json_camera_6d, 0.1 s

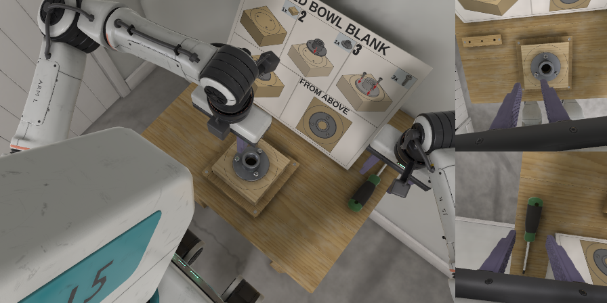R 331 58 779, 5 34 94, -76 -60 25, 58. L 10 -24 715, 3 29 96, 81 56 -20, 37. Base. Camera 1641, -5 -34 -94
{"right": {"position": [0.331, 0.058, 0.779], "rotation": [-0.651, 0.724, -0.226, -0.757, -0.602, 0.253], "gripper": 0.058}, "left": {"position": [0.010, -0.024, 0.715], "rotation": [0.592, -0.776, 0.217, 0.805, 0.559, -0.196], "gripper": 0.037}, "base": [0.000, 0.000, 0.000]}

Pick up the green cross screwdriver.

{"right": {"position": [0.332, 0.059, 0.784], "rotation": [-0.652, 0.724, -0.226, -0.757, -0.602, 0.253], "gripper": 0.054}, "left": {"position": [0.010, -0.027, 0.707], "rotation": [0.467, -0.849, 0.249, 0.884, 0.440, -0.158], "gripper": 0.040}, "base": [0.000, 0.000, 0.000]}
